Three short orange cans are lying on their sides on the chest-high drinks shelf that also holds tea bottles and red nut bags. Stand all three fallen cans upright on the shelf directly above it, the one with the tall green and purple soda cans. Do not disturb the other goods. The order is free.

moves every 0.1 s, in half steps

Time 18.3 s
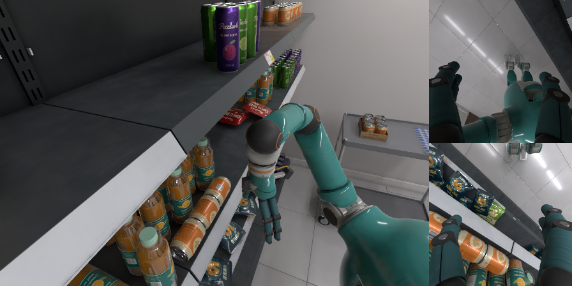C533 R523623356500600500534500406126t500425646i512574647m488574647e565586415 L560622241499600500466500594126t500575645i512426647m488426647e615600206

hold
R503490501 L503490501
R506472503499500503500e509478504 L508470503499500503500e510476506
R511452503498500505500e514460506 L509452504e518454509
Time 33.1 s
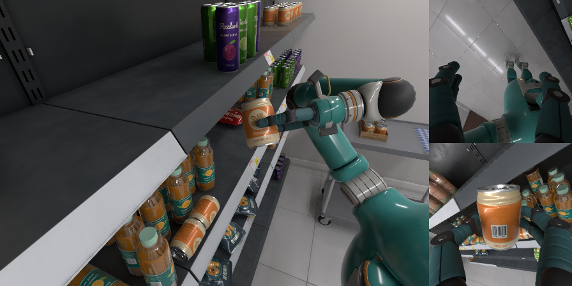C533 R523556358402520505515552584059t500461645i512537647m488537646e565572423 L560608240500600500465500594126t500575645i512426647m488426647e619585212

R494430516532498511500
R490434520534502510500
R488436526534504510500
R488440530533508508500
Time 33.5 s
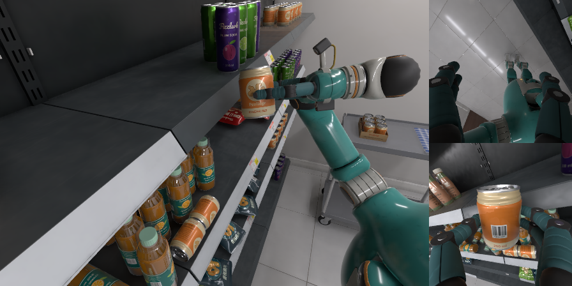C533 R521541363401511510513530595059t500461645i512537647m488537646e567570422 L560608241500600500466500594126t500575645i512426647m488426647e619585212

R487446533532512507500
R488448535532514507500
R489454532529514506500
R491464527524510504500
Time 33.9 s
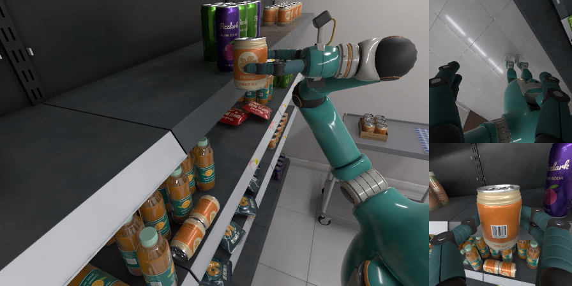C533 R518530371402503521521508597059t500461645i512537647m488537646e569568421 L560608241500600500465500594126t500575645i512426647m488426647e619585212

R494474521517508503500
R497486512508506503500
hold
hold
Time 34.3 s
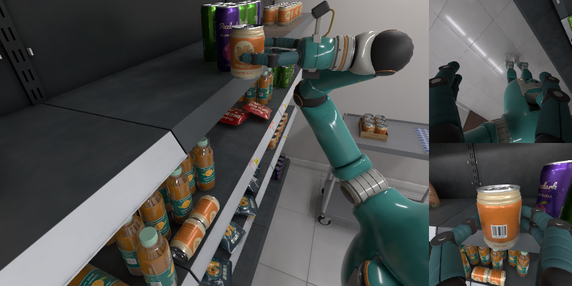C533 R517526374403500525525500597059t500461645i512537647m488537646e570567421 L560608241500600500465500594126t500575645i512426647m488426647e619585212

hold
R478500504
R454500511
R428502517
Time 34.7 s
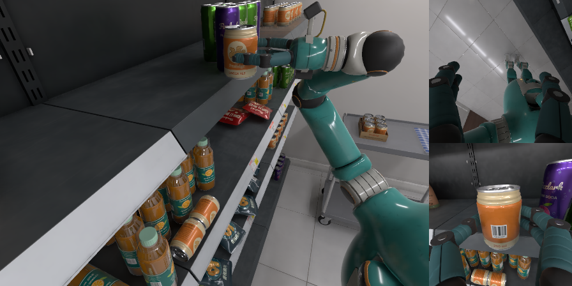C533 R512527375403500526526500597059t500461645i512537647m488537646e568569422 L560608241499600500465500594126t500575645i512426647m488426647e619585212

R412502520500502500500e485514505
R405504524
R405502524501502502500
R413504522
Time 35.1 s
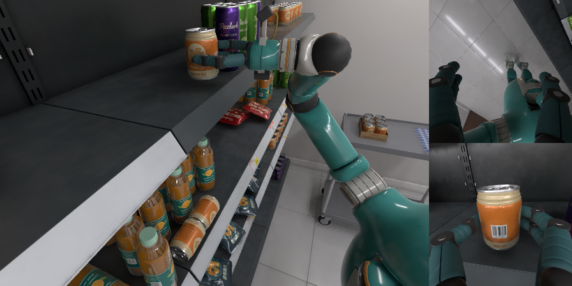C533 R492527380404500527527500596059t500461645i512537647m488537646e564572422 L560608241499600500465500594126t500575645i512426647m488426647e619585212

R427508520
R450514516
R472518507
R488518503
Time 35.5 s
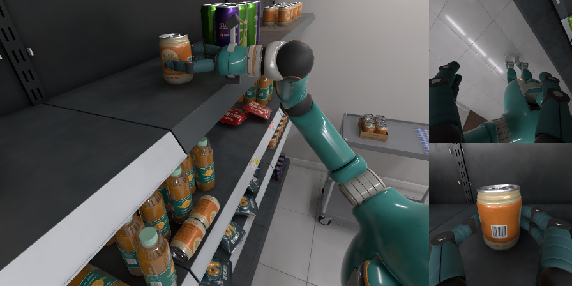C533 R480531383404500527527500596059t500461645i512537647m488537647e560575422 L560608241499600500465500594126t500575645i512426647m488426647e619585212

R498520501
R500514500
hold
hold
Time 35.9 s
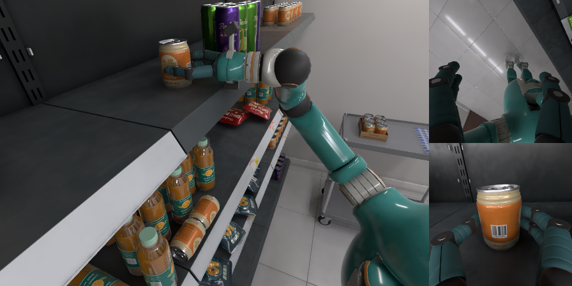C533 R480533383404499527527500596059t500461645i512537647m488537647e560576424 L560608240499600500465500594126t500575645i512426647m488426647e619585212

R499504498t500513498i500489498m500489498
Rt500499500i500499500m500499500
Rt500498500i500501500m500501500
Rt500498500i500503500m500503500
Rt500497500i500504500m500504500
R500500500t500493500i500508500m500508500
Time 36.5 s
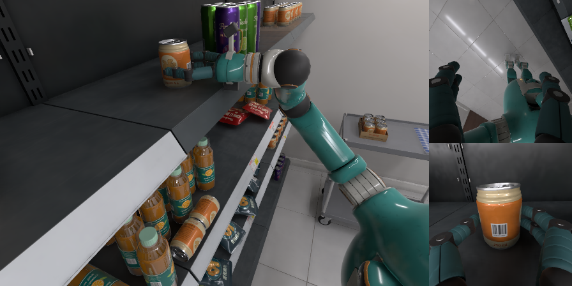C533 R480534383404500527527500596065t500458645i512540647m488541647e560577424 L560608241500600500465500594126t500575645i512426647m488426647e619586212

Ri500508500m500507500
Ri500505500
hold
hold
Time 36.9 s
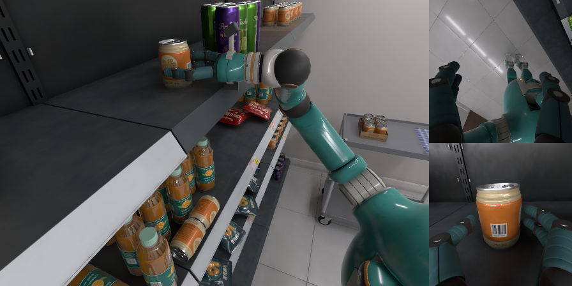C533 R480533383404500527527500596078t500452645i512547647m488547647e560576424 L560608241499600500466500594126t500575645i512426647m488426647e619585212

R512498497
R533496491
R558494483
R576494479
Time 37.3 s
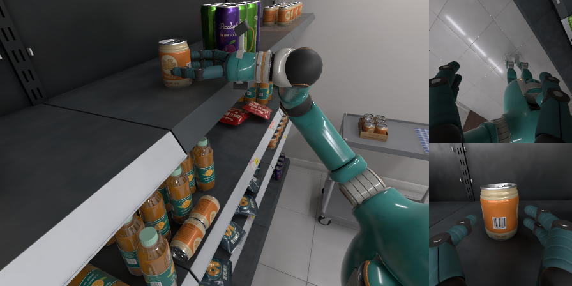C533 R487533381404500527527500596078t500452645i512547647m488547647e561575424 L560608241500600500465500594126t500575645i512426647m488426647e619585212

R589496472501500497500e525478497
R598500468503498496500
R594510465507494492500t500498500i500502500m500501500
R579524462515490486500
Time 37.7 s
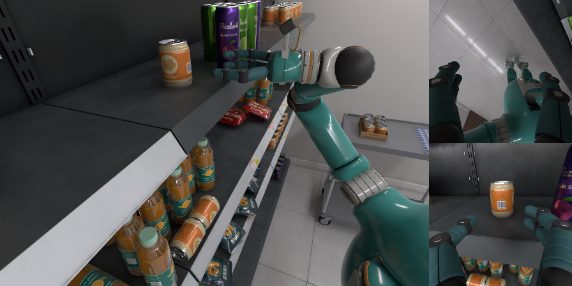C533 R507533374403501525525497597079t500451645i512548647m488547647e566571424 L560608240500600500465500594126t500575645i512426647m488426647e619585212

R563536460522484481500i500501500
R547542464523482478500m500501500
R533548468524482477500
R524554471524482477500
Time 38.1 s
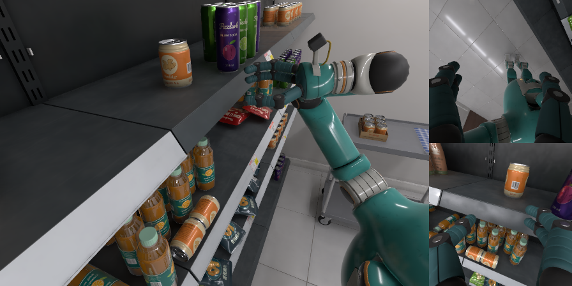C533 R518542366402513513510477597081t500450645i512548647m488548647e568570424 L560608241500600500465500594126t500575645i512426647m488426647e619585212

R516560472522482476500
R511562477522482476500e501504506
R504564480524484475500
R499566485524484475500
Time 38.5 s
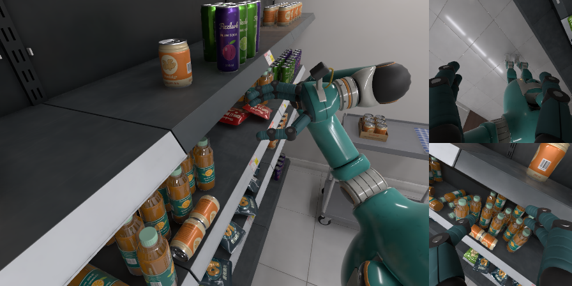C533 R521556361404528504492460591081t500450645i512548647m488548647e568571425 L560608241499600500466500594126t500575645i512426647m488426647e619585212

R492568488523486473500
R487566491523486473500
R484566494523486473500
R479566499524488473500
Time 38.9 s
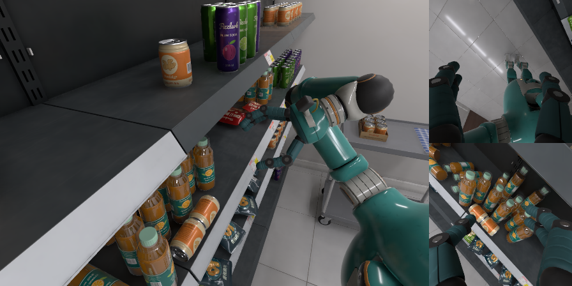C533 R519572358411546501474448581081t500450645i512548647m488548647e565574426 L560608241500600500465500594126t500575645i512426647m488426647e619585212

R474566501524488473500e487512502
R470566501523488473500e487512502
R467566505523490473500e481514498
R466564508523490473500e480514496
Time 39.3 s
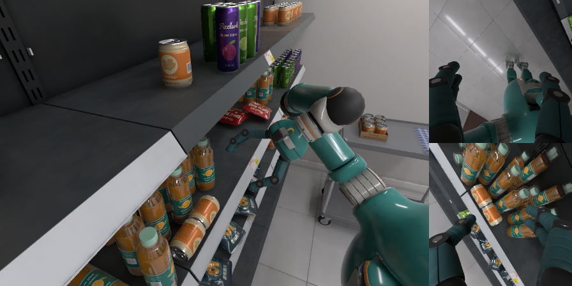C533 R513587359422563504456441568081t500450645i512548647m488548647e561577426 L560608241499600500465500594126t500575645i512426647m488426647e619585212

R463566507522488472500e479514493
R461568508522488472500e475516490
R461566508523490473500e478514491
R461568510523490473500
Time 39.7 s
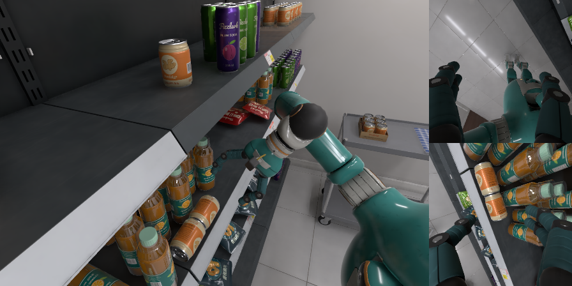C533 R505602361436577510439442554081t500450645i512548647m488548647e556580425 L560608241500600500465500594126t500575645i512426647m488426647e619586212

R461566510523490473500
R461562512521490474500
R467556509518492478500
R475544508514494484500
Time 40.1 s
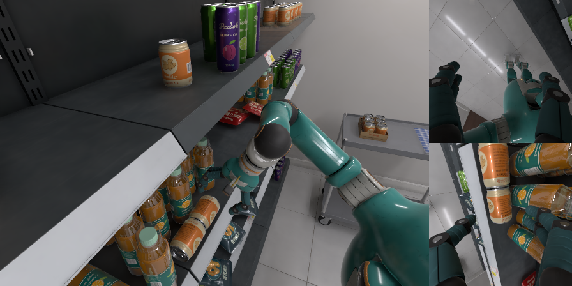C533 R497616364451585519425448540081t500450645i512548647m488548647e550584421 L560608241499600500465500594126t500575645i512426647m488426647e619586212

R486526503509496491500
R494510501503498496500
hold
hold
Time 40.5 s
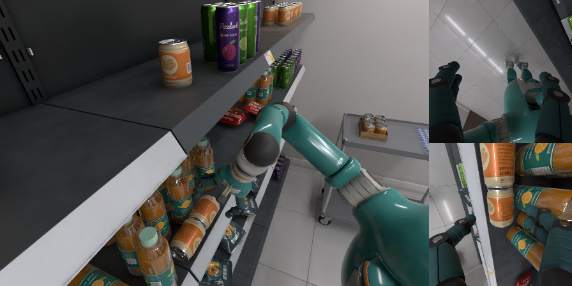C533 R495620364455587521421450537081t500450645i512548647m488548647e549585419 L560608241499600500465500594126t500575645i512426647m488426647e619586212

hold
R495516504501500502500t500503500i500498500m500498500
R490532507502500504500t500507500i500495500m500495500
R485540510502500504500t500502500i500499500m500498500
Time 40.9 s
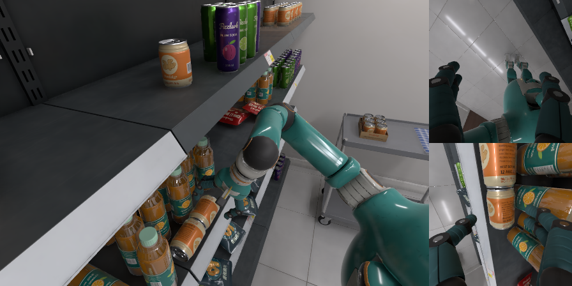C533 R494623365454586522422449536077t500453645i512547647m488547647e548586421 L560608240500600500465500594126t500575645i512426647m488426647e619586212

R483542511502500504500e499508507
R483540511i500501500m500501500e499508507
R482534509m500501500
R484532508
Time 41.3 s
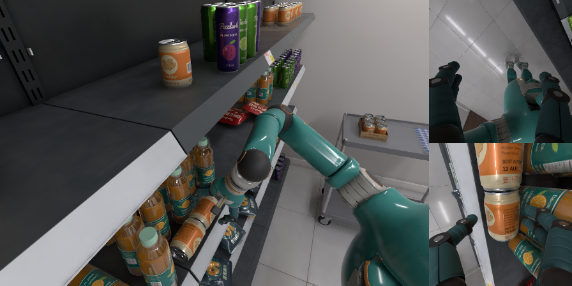C533 R490632367452585523423447536077t500453645i512547647m488546647e547589422 L560608241500600500465500594126t500575645i512426647m488426647e619586212

R486524507
R493514503
hold
hold
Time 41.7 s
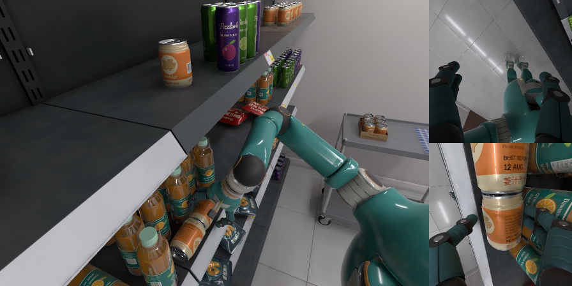C533 R488635368452585522423447536076t500453645i512546647m488546647e547590423 L560608241499600500466500594126t500575645i512426647m488426647e619586212

Rt500504500i500496500m500496500
Rt500505500i500495500m500495500
Rt500505500i500495500m500495500
Rt500505500i500500499m500499500
R500500500t500505500i500501500
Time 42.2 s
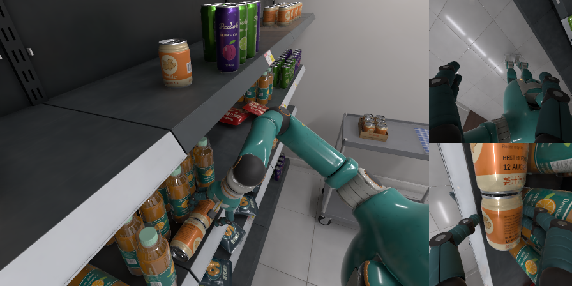C533 R488635368452585522423447536068t500458645i512543647m488543647e547590423 L560608241499600500465500594126t500575645i512426647m488426647e619586212

Rt500505500
Rt500505500
Rt500505500
Rt500505500
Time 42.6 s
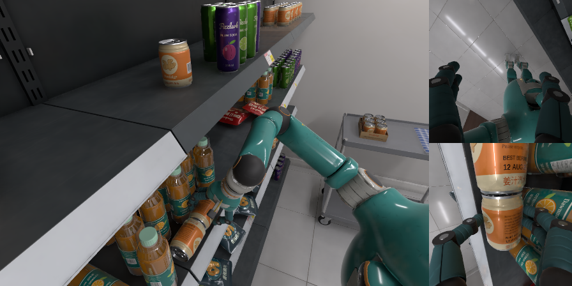C533 R488635368452585522423447536062t500465645i512544647m488544647e547590423 L560608241500600500465500594126t500575645i512426647m488426647e619586212

Rt500501500i500499500m500499500
Rt500508499i500492500m500491500
Rt500517496i500485499m500484499
Rt500524493i500480497m500479497
Ri500482497
Rt500525493i500480497m500479497
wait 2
R509482496
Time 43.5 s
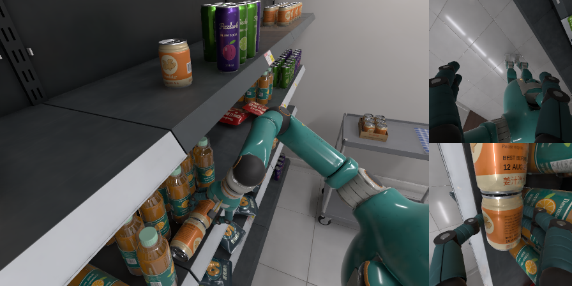C533 R488635368452585523423447536058t500466645i512541647m488541647e547590423 L560608241500600500465500594126t500575645i512426647m488426647e619586212

R518464491501502502500
R529452486503502505500
R540452481505500511500
R546460480508498516500
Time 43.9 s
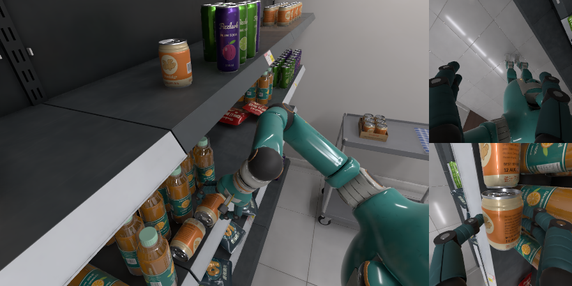C533 R495625365447581525426442535058t500466645i512541647m488541647e548587421 L560608241499600500465500594126t500575645i512426647m488426647e619586212

R544472481509500518500
R527486487506500513500
hold
hold
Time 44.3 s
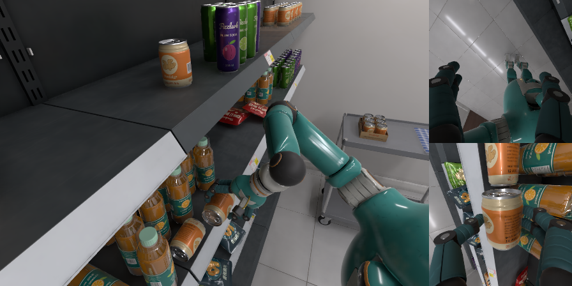C533 R500622362441576527431435532058t500466645i512541647m488541647e549584419 L560608241500600500465500594126t500575645i512426647m488426647e619586212

hold
R506484495495502504500
R512470488490504512500
R517456481484506517500
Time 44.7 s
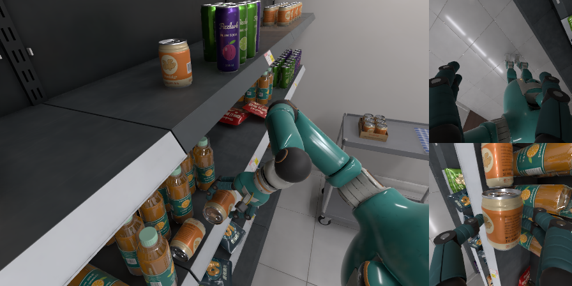C533 R501618361438574525435434537058t500466645i512541647m488541647e550583419 L560608241499600500465500594126t500575645i512426647m488426647e619586212

R520446477479508521500e516480501
R521436474476508525500e519478498
R522434472476508527500e522476496
R524436471475510526500e515478490
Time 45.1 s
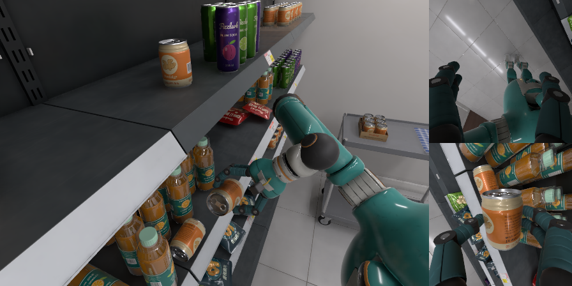C533 R506605355426565516451431553058t500466645i512541647m488541647e554578419 L560608241500600500465500594126t500575645i512426647m488426647e619585212

R522436472476510525500e512480488
R520428473477508527500
R521432474476510525500
R521432474475510526500
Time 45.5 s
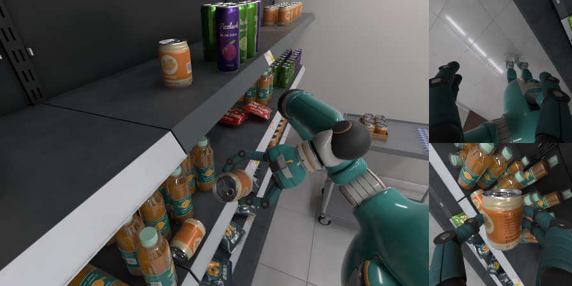C533 R510589349416553511468435569058t500466645i512541647m488541647e557574416 L560608241499600500466500594126t500575645i512426647m488426647e619585212

R518430473475510526500
R516426474476510525500
R516426474476512525500e521470470
R515424475476512525500
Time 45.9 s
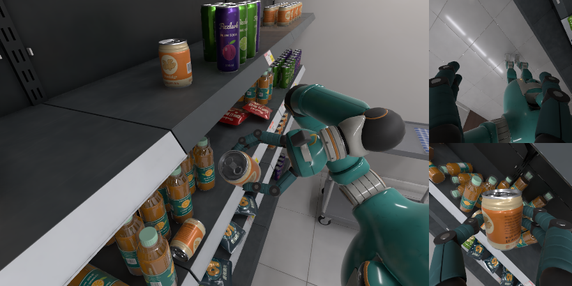C533 R513573343408538510486445582058t500466645i512541647m488541647e560568410 L560608241500600500465500594126t500575645i512426647m488426647e619586212

R509422478476512525500
R504420480476514525500
R500422482476514525500
R497420484476514525500
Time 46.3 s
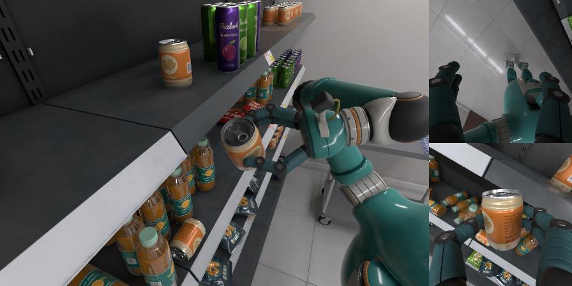C533 R514555339404523514504460591058t500466645i512541647m488541647e563563402 L560608241500600500465500594126t500575645i512426647m488426647e619586212

R494422487476516523500
R488422490476516523500
R481424494478518524500
R475430499477518522500
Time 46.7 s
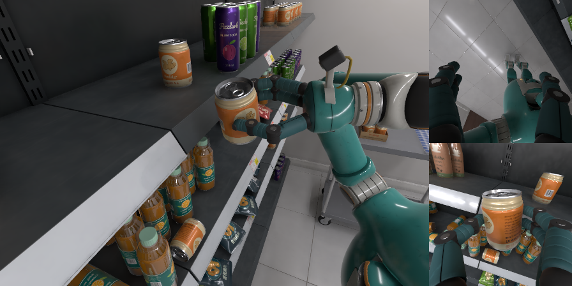C533 R510538337404511525522479595058t500466645i512541647m488541647e566560393 L560608241500600500466500594126t500575645i512426647m488426647e619586212

R469436504477518522500
R457440512479520521500
R443450519483518519500
R428468526487512515500
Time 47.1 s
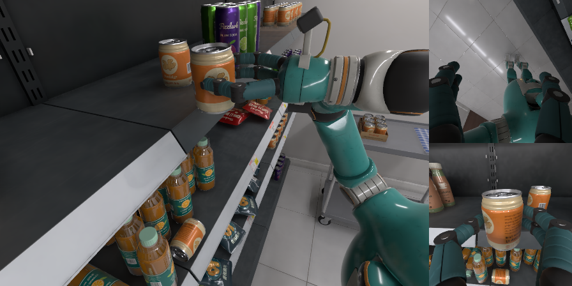C533 R499526341407502537537497593058t500466645i512541647m488541647e565559385 L560608240499600500465500594126t500575645i512426647m488426647e619586212

R419486530493506508500
R418496533497502504500
R419502535
R421504534
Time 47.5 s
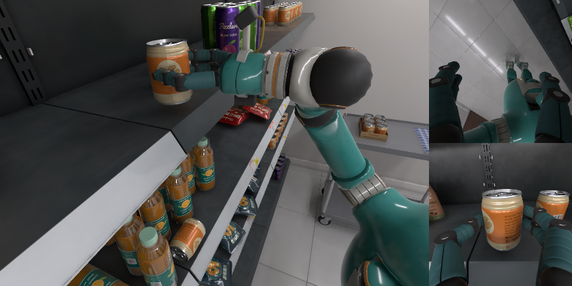C533 R481526348408501539539500592058t500466645i512541647m488541647e560563385 L560608241499600500466500594126t500575645i512426647m488426647e619586212

R423504533
R425506530
R434508525
R457512516
